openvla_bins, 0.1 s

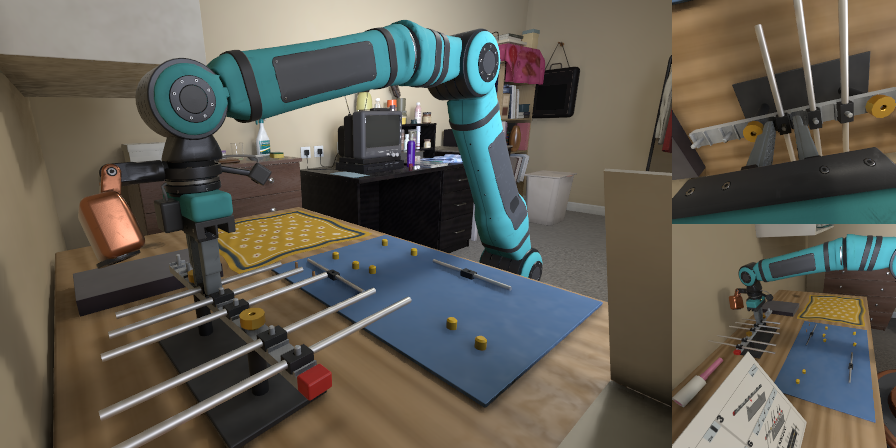R -171 74 470, 3 96 27, 66 19 -73, 26. Base. Camera 303, -3 -96 -27

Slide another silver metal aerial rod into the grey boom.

129 117 126 128 125 127 60 128 128 128
